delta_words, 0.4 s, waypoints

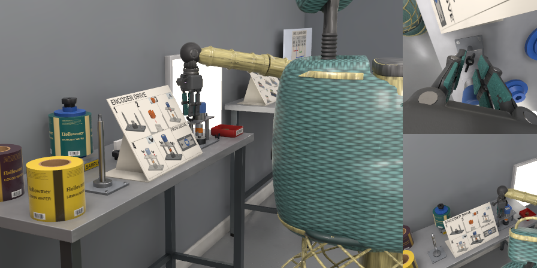R -42 362 2160, 0 100 -1, -61 0 79, 25. Camera 519, 0 21 98, 100 0 0

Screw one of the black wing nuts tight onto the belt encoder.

R up 6 near 1 ccw 48
